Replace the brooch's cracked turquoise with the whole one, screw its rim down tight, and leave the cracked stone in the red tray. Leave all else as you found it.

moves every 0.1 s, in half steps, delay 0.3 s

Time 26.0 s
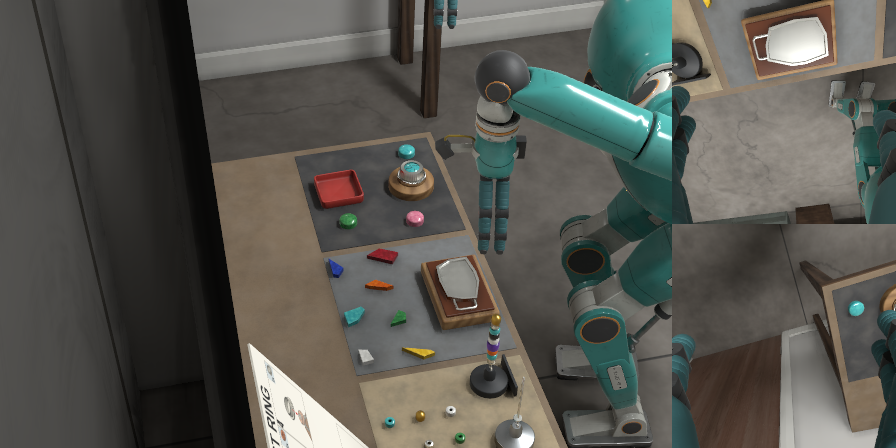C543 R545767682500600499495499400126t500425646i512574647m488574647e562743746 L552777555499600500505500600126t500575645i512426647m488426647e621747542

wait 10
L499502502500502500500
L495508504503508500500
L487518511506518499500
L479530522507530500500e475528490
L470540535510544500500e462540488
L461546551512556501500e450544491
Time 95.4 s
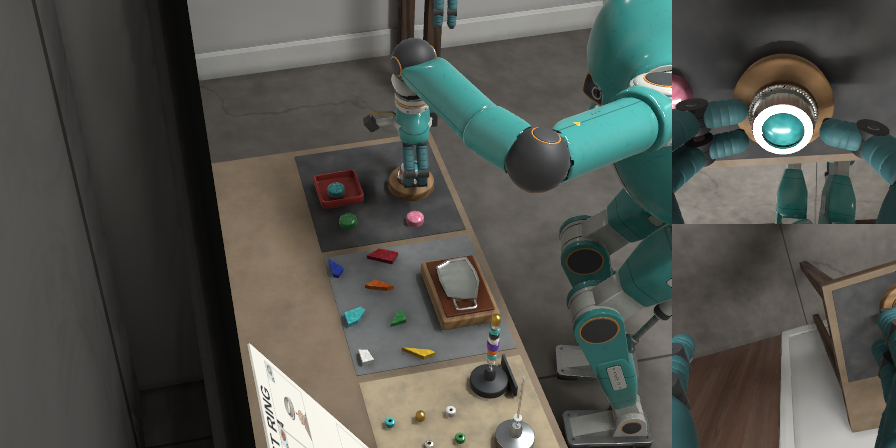C543 R544767682500600499495499400126t500425646i512574647m488574647e562744746 L528819624500600500492500600046t500532629i512469630m488469630e569762562

L500500500498396499500
L500500500498394499500e500490503
L500500500500394500500
L500500500499394502500
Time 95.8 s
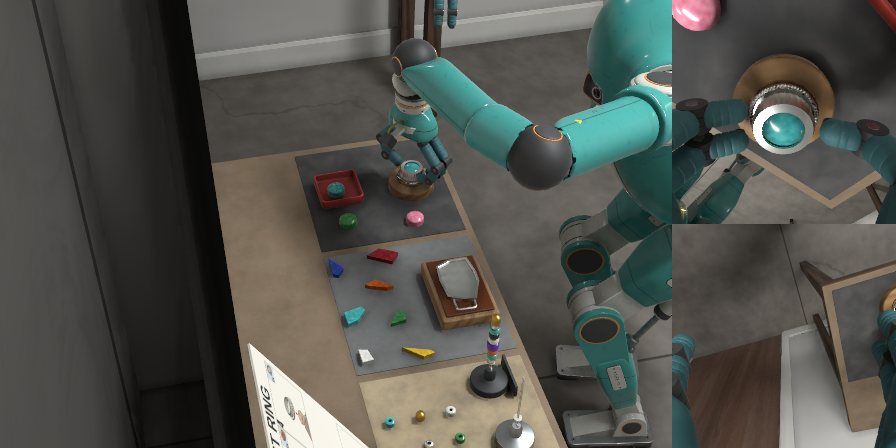C543 R545766682500600499495499400126t500425646i512574647m488574647e562744746 L528819624500600500418500557046t500532629i512469630m488469630e570761562

L500500500498396499500
L500500500498396499500e502486504
L500500500500394500500
L500498500499394502500
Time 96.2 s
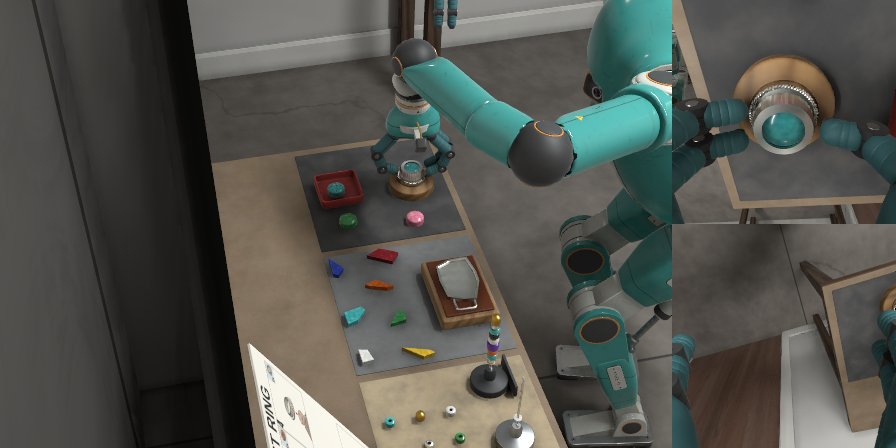C543 R545767682500600499495499400126t500425646i512574647m488574647e562744746 L528819624500600500402500483046t500532629i512469630m488469630e570760562

L500500500500402500500
L500500500500438500500
hold
hold
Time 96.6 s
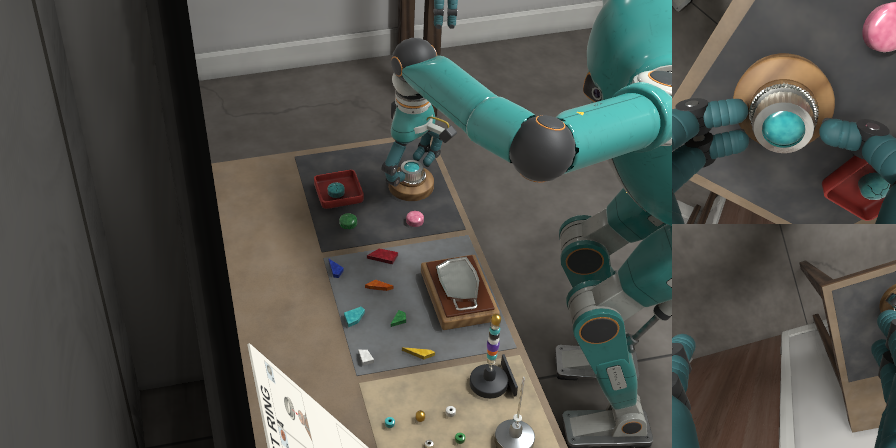C543 R545766682500600499495499400126t500425646i512574647m488574647e562744746 L528818624500600500442500419046t500532629i512469630m488469630e570758563

hold
hold
hold
L500502500
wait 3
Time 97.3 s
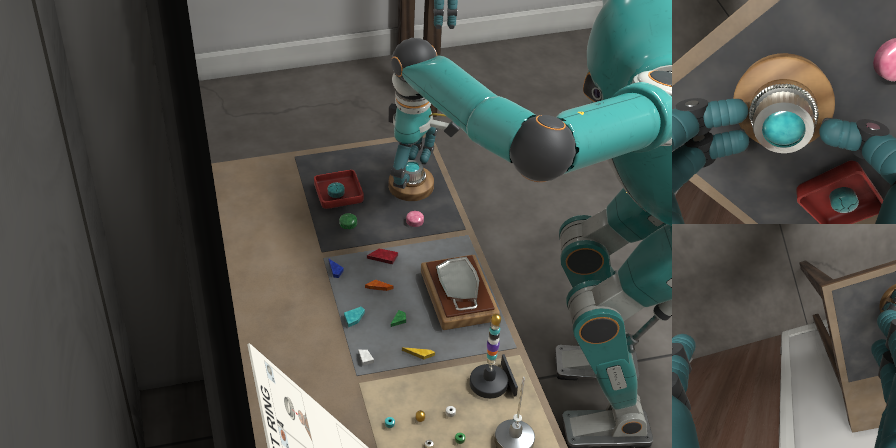C543 R545767682500600499495499400126t500425646i512574647m488574647e562744746 L528818624500600500458500409046t500532629i512469630m488469630e571757563

Lt500493500i500505500m500505500
hold
L500502500500502500500i500505500m500505500
Lt500501500i500505500m500505500
L502500501500502500500i500505500m500505500
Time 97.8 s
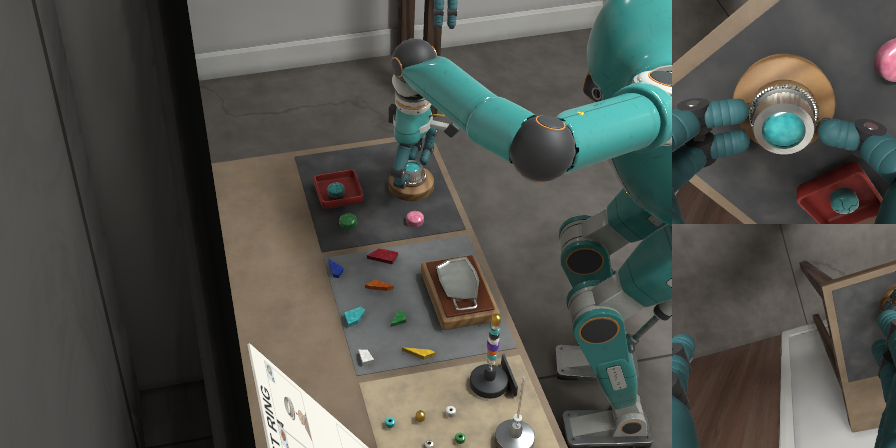C543 R545767682500600499495499400126t500425646i512574647m488574647e562744746 L528819624500600500458500409041t500529629i512471630m488471630e571757563

L502500501500510500500t500502500i500499500m500505500
L500500500500546500500t500494497i500504498m500503498
L498500499500586500500t500486494i500509496m500508496
L498500499500606500500t500485494i500511496m500508496e497506500
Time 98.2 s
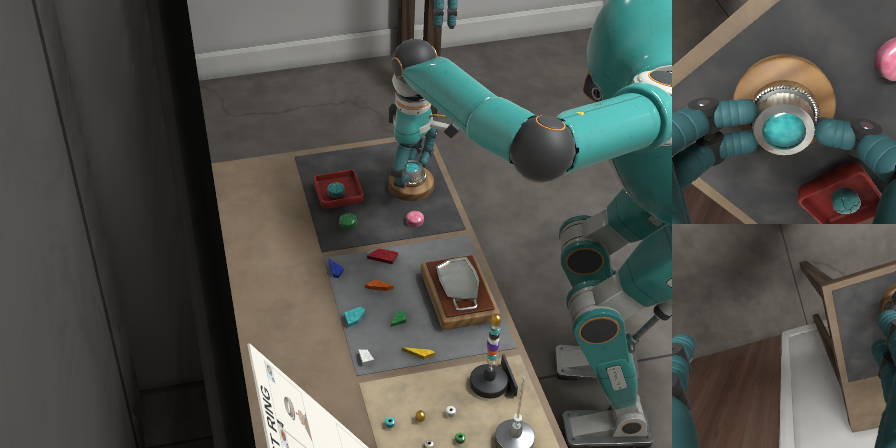C543 R545767683500600499495499400126t500425646i512574647m488574647e562744746 L529819624500600500456500410036t500529630i512476631m488476631e571758563

L500500500500610500500t500488495i500510496m500509496
L500500500500610500500t500487494i500511495m500511495
L500500500500610500500t500485493i500513494m500513494e500500500
L500500500501610498500i500514494m500514494
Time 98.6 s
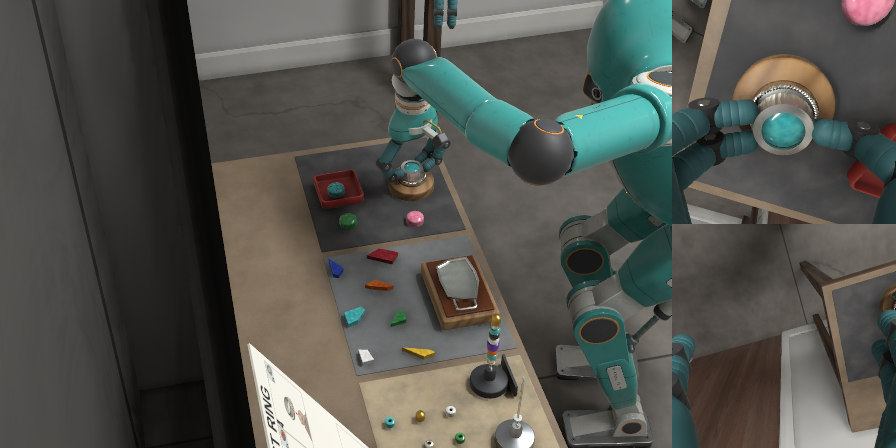C543 R545766682500600499495499400126t500425646i512574647m488574647e562744746 L528819624500600500412500453033t500526629i512476630m488476630e570759563

L500500500503610500500
L500500500502610501500
L500500500500610500500
L500500500500610500500e497506500
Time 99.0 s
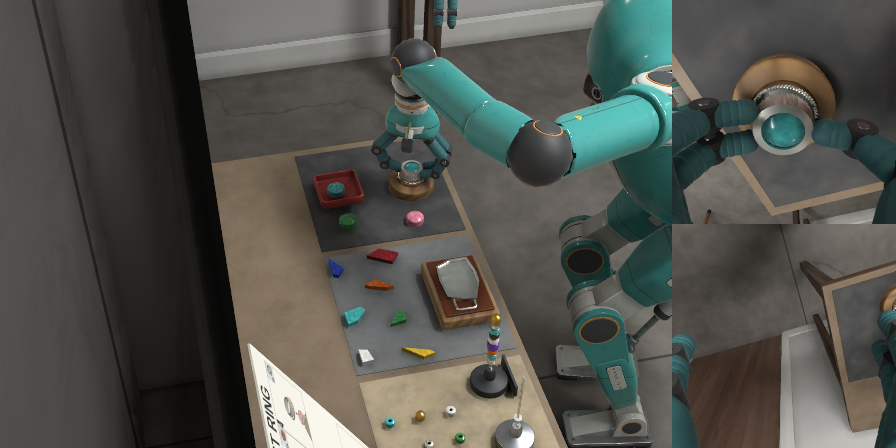C543 R545767682500600499495499400126t500425646i512574647m488574647e562744746 L528819624500600500403500523033t500526629i512476630m488476630e570760563

L500500500502610501500
L500500500502610501500
L500500500501610498500e500502500
L500500500501610498500
